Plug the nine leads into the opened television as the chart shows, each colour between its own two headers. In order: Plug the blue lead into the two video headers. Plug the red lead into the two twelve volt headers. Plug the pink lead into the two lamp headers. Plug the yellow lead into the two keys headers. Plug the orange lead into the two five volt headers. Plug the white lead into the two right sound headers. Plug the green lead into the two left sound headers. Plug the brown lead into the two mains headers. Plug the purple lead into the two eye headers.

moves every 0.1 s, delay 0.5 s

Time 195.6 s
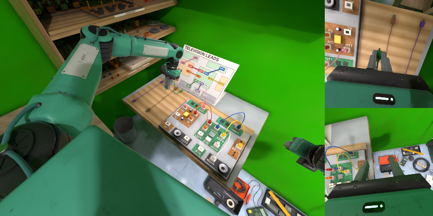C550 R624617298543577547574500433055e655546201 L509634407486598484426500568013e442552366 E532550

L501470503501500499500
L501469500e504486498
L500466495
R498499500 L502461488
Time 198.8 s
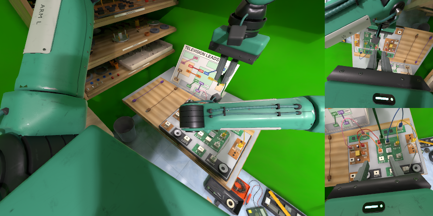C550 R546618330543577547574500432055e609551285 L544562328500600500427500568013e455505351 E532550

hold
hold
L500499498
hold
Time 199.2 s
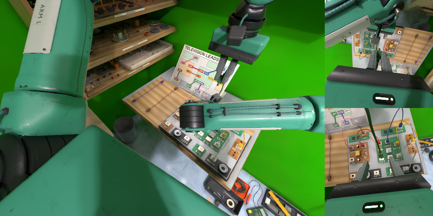C550 R546618330543577547574500432055e609551285 L544562328500600500427500568013e454505351 E532550

hold
hold
hold
hold
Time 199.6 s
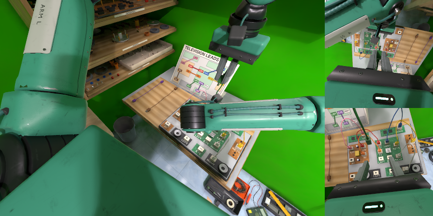C550 R546618330543577547574500432055e609551285 L544562328500600500427500568013e455505351 E532550

hold
hold
hold
hold
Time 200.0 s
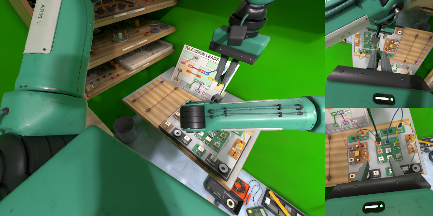C550 R546618330543577547574500432055e609551285 L544562328500600500427500568013e455505351 E532550

hold
hold
hold
hold
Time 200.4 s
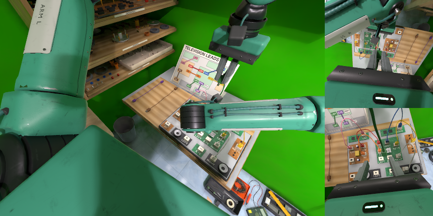C550 R546618330543577547574500432055e609551285 L544562328500600500427500568013e455505351 E532550

hold
hold
hold
hold
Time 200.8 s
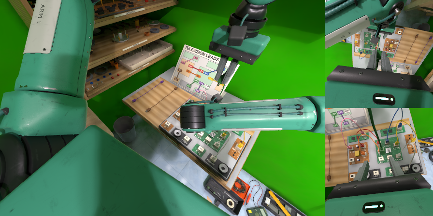C550 R546618330543577547574500432055e609551285 L544562328500600500427500568013e455505351 E532550

hold
hold
hold
hold
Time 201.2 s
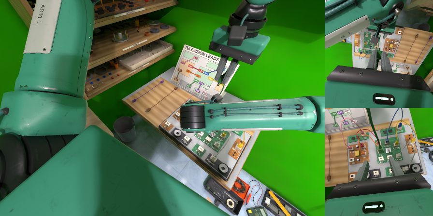C550 R546618330543577547574500432055e609551285 L544562328500600500427500568013e455505351 E532550

hold
hold
hold
hold
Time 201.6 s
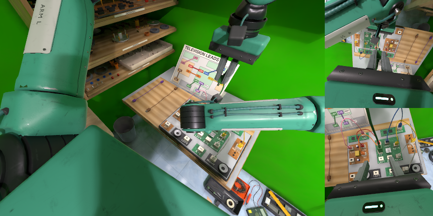C550 R546618330543577547574500432055e609551285 L544562328500600500427500568013e455505351 E532550

hold
hold
hold
hold
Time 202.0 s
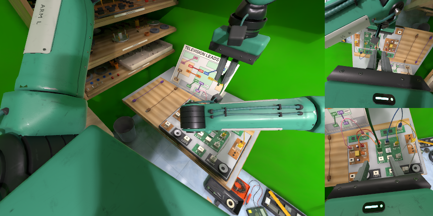C550 R546618330543577547574500432055e609551285 L544562328500600500427500568013e455505351 E532550

R508499505500501499494
R516499511500501499485
R519499513
R516499511
R509499507
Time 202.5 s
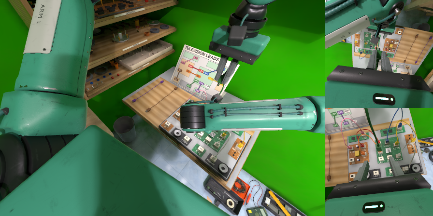C550 R546618330543577547574500432055e609551285 L544562328500600500427500568013e455505351 E532550

hold
hold
R500499498501500500460
hold
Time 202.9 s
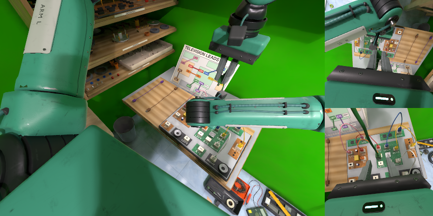C550 R552618335545576547573499432040e612550283 L544562328500600500427500568013e455505351 E532550

hold
hold
hold
hold
